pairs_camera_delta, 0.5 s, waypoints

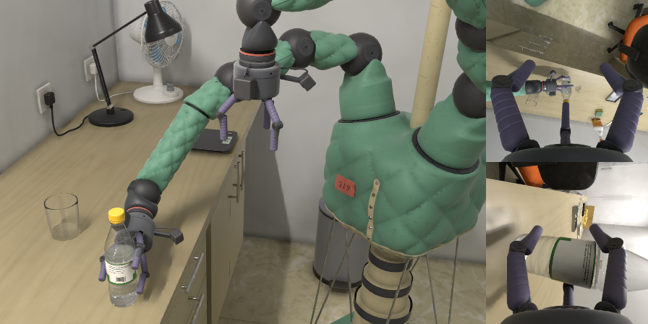R -238 236 1094, -1 66 -75, 52 -64 -57, 82. L 22 -43 1013, -2 90 44, 57 37 -73, 102. Camera 773, 2 -90 -44

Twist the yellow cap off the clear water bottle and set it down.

R: position x=+1 y=-24 z=-12 rotation rx=-0.1 ry=+0.0 rz=+0.0 grip=-13 | L: position x=+0 y=+0 z=+0 rotation rx=+0.0 ry=+0.0 rz=+0.1
